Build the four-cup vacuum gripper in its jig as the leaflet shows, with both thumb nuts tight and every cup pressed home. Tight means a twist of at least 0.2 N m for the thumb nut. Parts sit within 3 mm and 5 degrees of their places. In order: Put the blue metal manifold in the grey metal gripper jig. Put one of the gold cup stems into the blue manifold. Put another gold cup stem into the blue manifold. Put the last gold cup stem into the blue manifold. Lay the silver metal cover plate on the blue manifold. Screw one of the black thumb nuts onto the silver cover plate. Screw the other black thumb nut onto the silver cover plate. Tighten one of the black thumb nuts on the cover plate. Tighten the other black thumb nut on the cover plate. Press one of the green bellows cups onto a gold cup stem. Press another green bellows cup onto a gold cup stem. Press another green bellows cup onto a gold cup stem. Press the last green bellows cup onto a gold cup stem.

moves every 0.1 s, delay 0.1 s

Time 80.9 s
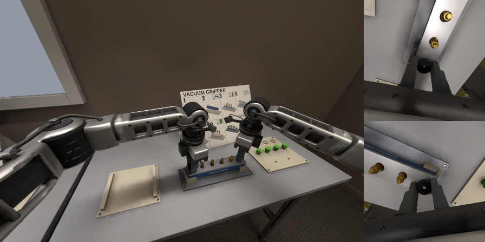C530 R560593338500600500572499570025e609551287 L510593326501600500528500404025e443540300

R500500500501556500500 L499500500500556501500
R500500500500556500500 L499500500500556500500
R500500500500556500500 L499500500500556500500
R500500500500556500500 L499500500501556500500
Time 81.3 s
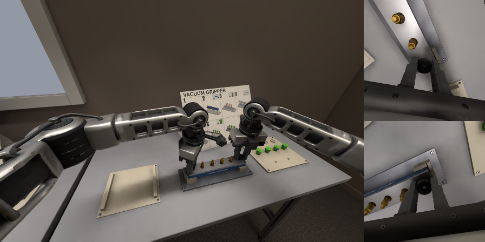C530 R560594339501600501600500494025e609552287 L510593326501600500448500415025e443539300

R500500500500556500500 L499500500501556500500
R500500500500556500500 L499500500500556500500
R500500500500556500500 L499500500500556501500
R500500500500557500500 L499500500501557500500
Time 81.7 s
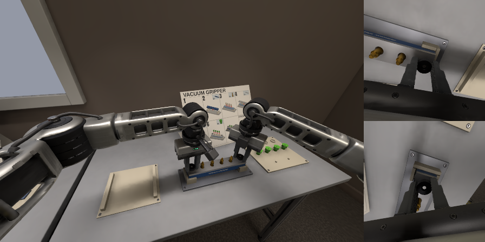C530 R560594339501600500563500422025e608553287 L510593326500600499402500481025e443539300

R500500500501557500500 L499500500500557500500
R500500500501555500500 L499500500500555500500
R500500500500552500500 L500501500500552500500
R500500500500546500510 L500501500500546500510
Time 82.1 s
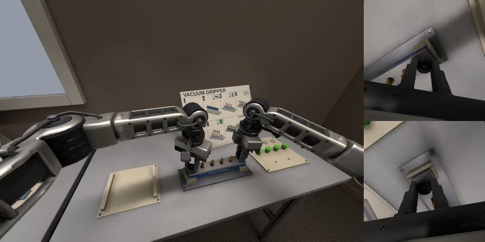C530 R560594339501600500486500401025e608555287 L510593326500600500419500559025e443538300

R500500500500529500508 L500500500500529500508
L500500500
hold
hold
